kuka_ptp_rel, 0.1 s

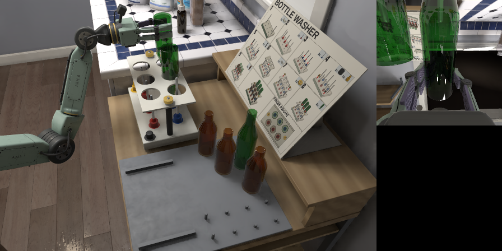R joints -34 49 -4 99 -40 -65 -157, 883 316 1111, 100 2 1, -2 100 0, 56. Torso joints 616. Base. Camera 689 -602 1582, 21 68 -70, 96 -28 1

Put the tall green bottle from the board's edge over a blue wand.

PTP_REL {A1 0.18, A2 -1.58, A3 -0.27, A4 0.24, A5 -0.52, A6 0.93, A7 1.11}
GRIP(46.9)
